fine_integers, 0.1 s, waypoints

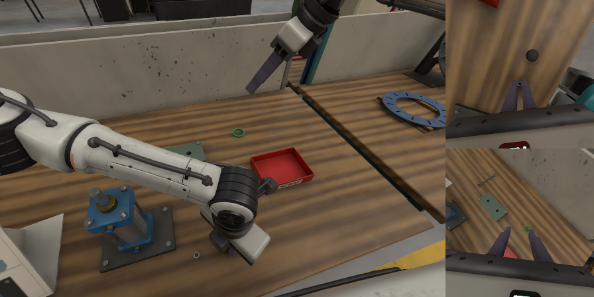R 566 -194 261, 35 35 -87, 71 -71 0, 50. L 262 -58 14, 0 0 -100, -82 -57 0, 12. Base. Camera 147 -16 499, 66 -14 -74, -20 -98 0
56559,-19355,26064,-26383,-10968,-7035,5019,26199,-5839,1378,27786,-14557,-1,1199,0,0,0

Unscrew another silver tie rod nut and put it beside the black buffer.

56537,-19276,26085,-26312,-10979,-7120,5019,26225,-5737,1317,27833,-14522,-52,2299,46,1,-4
